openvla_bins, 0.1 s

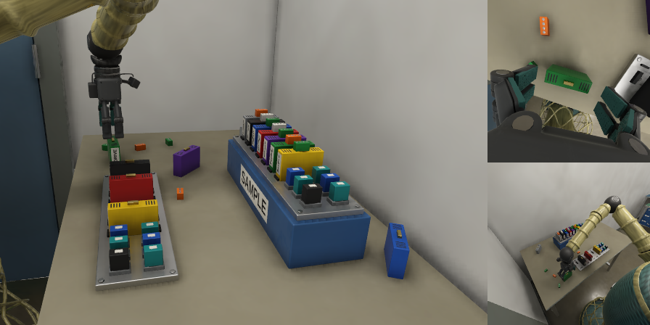R -359 -87 1117, -5 93 36, 37 36 -86, 106. Base. Camera 435, 5 -93 -37

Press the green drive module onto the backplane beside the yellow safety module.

128 128 128 128 128 128 241 128 128 128
